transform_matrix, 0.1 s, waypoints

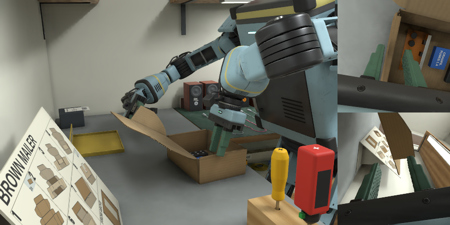R 477 -246 963, 15 99 0, -50 8 86, 43. L 334 64 912, 29 0 -96, 3 -100 1, 30. Base. Camera 753 798 1230, -34 -91 -24, -93 36 -3
right matrix: -0.854 -0.499 0.146 0.477 0.125 0.076 0.989 -0.246 -0.505 0.863 -0.003 0.963; gripper: 0.043
left matrix: 0.955 0.026 0.294 0.334 0.028 -1.000 -0.004 0.064 0.294 0.012 -0.956 0.912; gripper: 0.030
base: 0.000 0.000 0.000

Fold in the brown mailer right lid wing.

right matrix: -0.853 -0.500 0.146 0.476 0.123 0.079 0.989 -0.256 -0.507 0.862 -0.006 0.964
left matrix: 0.960 0.022 0.278 0.335 0.028 -0.999 -0.019 0.065 0.278 0.026 -0.960 0.901
